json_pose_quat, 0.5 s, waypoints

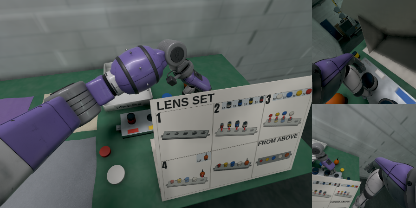R 411 -258 444, 0 0 -100, 100 0 0, 96, tips 15 -12 123, 21 106 124, 4 106 125, -13 107 122. L 540 -55 71, 0 0 -100, -15 99 0, 58, tips 15 -10 124, 23 -83 125, 6 -83 125, -10 -41 65. Base. Head 12 50. Camera 164 16 483, 63 13 -77, 21 -98 0
{"right": {"position": [0.411, -0.258, 0.444], "rotation": [0.002, 0.707, 0.707, 0.000], "gripper": 0.096, "thumb": [0.015, -0.012, 0.123], "index": [0.021, 0.106, 0.124], "middle": [0.004, 0.106, 0.125], "ring": [-0.013, 0.107, 0.122]}, "left": {"position": [0.540, -0.055, 0.071], "rotation": [0.001, -0.076, 0.997, 0.001], "gripper": 0.058, "thumb": [0.015, -0.010, 0.124], "index": [0.023, -0.083, 0.125], "middle": [0.006, -0.083, 0.125], "ring": [-0.010, -0.041, 0.065]}, "base": [0.000, 0.000, 0.000], "head": [0.209, 0.874]}

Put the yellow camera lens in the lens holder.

{"right": {"position": [0.411, -0.258, 0.446]}, "left": {"position": [0.560, -0.041, 0.115], "rotation": [-0.001, -0.113, 0.994, 0.000], "gripper": 0.059, "index": [0.023, -0.084, 0.125], "ring": [-0.010, -0.041, 0.066]}}
